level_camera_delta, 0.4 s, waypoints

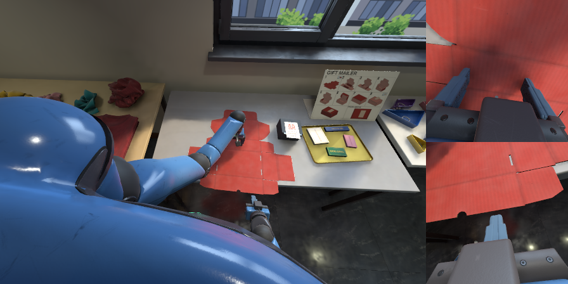R 196 819 185, 8 68 73, 99 0 -11, 0. L 116 813 509, 0 100 1, 99 0 -10, 94. Base. Camera 1596, 0 85 53, 100 0 0

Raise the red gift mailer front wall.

R501537512505499499501 L500514500 B500500500
